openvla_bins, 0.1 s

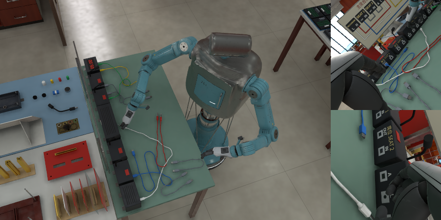R -261 90 1999, -37 42 83, -37 75 -55, 14, tips 17 26 106, 17 67 108, 7 43 74. L 263 266 1762, -34 51 79, 94 19 28, 96, tips 15 12 123, 21 -106 124, 4 -106 125. Base. Camera 1795, 4 -54 -84

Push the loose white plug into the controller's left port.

125 132 137 127 127 126 29 128 126 129 128 130 129 127 128 129 128 128 128 128 128 128 255 128 128 128 128 128 128 128 128 128 128 128 128
